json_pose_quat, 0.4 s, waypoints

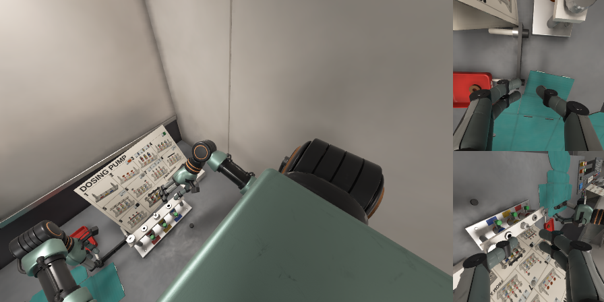R 443 -135 209, 19 68 -71, 18 68 71, 34, tips 0 -26 145, 12 25 146, -12 25 147. L 526 173 102, -6 0 -100, -100 0 6, 24, tips 0 21 146, 12 -19 146, -12 -20 146. Base. Head -50 50. Camera 104 -56 816, 41 -50 -77, -77 -64 0
{"right": {"position": [0.443, -0.135, 0.209], "rotation": [0.052, 0.120, 0.916, 0.380], "gripper": 0.034, "thumb": [0.000, -0.026, 0.145], "index": [0.012, 0.025, 0.146], "middle": [-0.012, 0.025, 0.147]}, "left": {"position": [0.526, 0.173, 0.102], "rotation": [0.021, 0.707, -0.707, -0.020], "gripper": 0.024, "thumb": [0.000, 0.021, 0.146], "index": [0.012, -0.019, 0.146], "middle": [-0.012, -0.020, 0.146]}, "base": [0.000, 0.000, 0.000], "head": [-0.874, 0.872]}

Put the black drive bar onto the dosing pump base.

{"right": {"position": [0.442, -0.141, 0.208], "rotation": [0.052, 0.121, 0.915, 0.381], "middle": [-0.012, 0.025, 0.146]}, "left": {"position": [0.526, 0.168, 0.104], "rotation": [0.020, 0.707, -0.707, -0.021], "thumb": [0.000, 0.021, 0.145], "index": [0.012, -0.020, 0.146]}}
